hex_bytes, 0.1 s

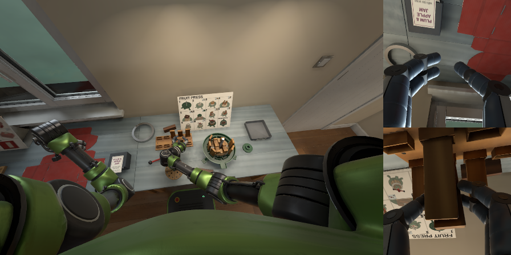R -84 855 420, -3 55 84, -100 0 -4, 28, tips 0 -23 145, 12 23 147, -12 21 146. L -598 636 256, -3 98 18, -99 0 -17, 19, tips 0 19 145, 12 -18 147, -12 -18 147. Base. Head -6 59. Camera 950, 0 86 51, 100 0 0

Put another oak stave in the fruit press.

7FB8037FF800800800E67800800800800800800800800800800800800800800800D83800800800800800800800800800800800800800800
